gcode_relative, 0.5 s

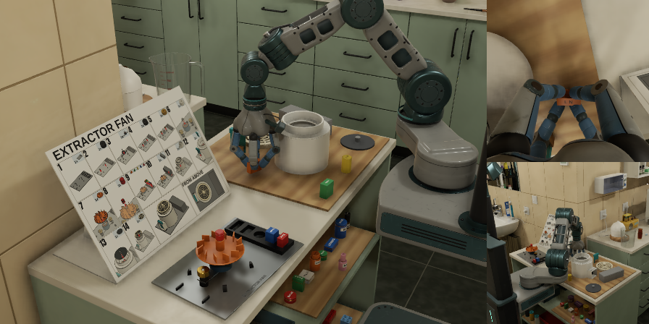R 526 78 44, 0 0 -100, 90 43 0, 18, tips 0 -19 156, 17 0 155, 0 18 155, -22 0 156. Base. Camera -175 1287 797, 46 -75 -47, -86 -51 -1

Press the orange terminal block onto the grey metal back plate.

G91 G1 X-3.7 Y4.2 Z40.8 A0.0 B0.0 C0.0 S2.9
M100 (index) 1.0 -1.0 1.0
M100 (middle) -2.0 0.0 1.0
M100 (ring) 0.9 -1.0 -0.4
